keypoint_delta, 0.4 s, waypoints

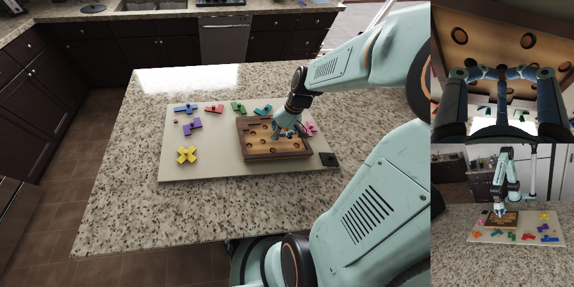R 257 500 363, -1 100 0, -97 0 23, 13, tips 0 -14 132, 13 7 132, -13 7 132. Base. Camera 554, 0 84 54, 100 0 0

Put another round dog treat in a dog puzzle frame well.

R501508499487499505512499498t500504497i494496496m506496496 B500500500
